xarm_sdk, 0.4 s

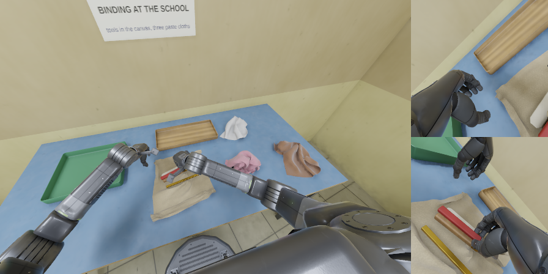R 470 -6 36, 12 3 -99, 91 40 12, 11, tips 16 33 125, 20 60 126, 3 60 126, -13 58 121, -28 56 109. L 541 151 71, 5 0 -100, -99 10 -5, 46, tips 15 -16 125, 21 -77 125, 4 -77 126, -13 -77 122, -27 -79 109. Base. Camera 71 -21 663, 66 -19 -73, -27 -96 0
right.set_servo_cartesian([469.7, -6.2, 35.9, 173.0, 1.1, 113.4])
right.set_gripper_position(99)
right.move_thumb(15.9, 33.5, 124.8)
right.move_index(20.4, 59.8, 125.7)
right.move_middle(3.3, 59.6, 125.5)
right.move_ring(-12.7, 58.4, 121.3)
right.move_little(-28.0, 55.7, 109.2)
left.set_servo_cartesian([541.5, 150.8, 70.8, -177.1, 0.5, -95.7])
left.set_gripper_position(404)
left.move_thumb(15.0, -16.4, 124.5)
left.move_index(21.0, -77.0, 125.4)
left.move_middle(4.2, -77.0, 125.5)
left.move_ring(-12.8, -77.3, 122.0)
left.move_little(-27.3, -79.2, 109.1)
base.move(0.0, 0.0, 0.0)

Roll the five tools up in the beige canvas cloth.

right.set_servo_cartesian([469.5, -6.0, 36.0, 172.9, 1.1, 113.4])
right.set_gripper_position(103)
right.move_thumb(15.9, 32.2, 124.9)
right.move_index(20.4, 60.8, 125.7)
right.move_middle(3.4, 60.7, 125.6)
right.move_ring(-12.8, 59.5, 121.3)
right.move_little(-28.0, 56.7, 109.2)
left.set_servo_cartesian([541.5, 150.6, 70.9, -177.1, 0.5, -95.7])
left.set_gripper_position(402)
left.move_thumb(15.1, -16.7, 124.5)
left.move_index(21.0, -77.2, 125.4)
left.move_little(-27.2, -79.9, 109.0)
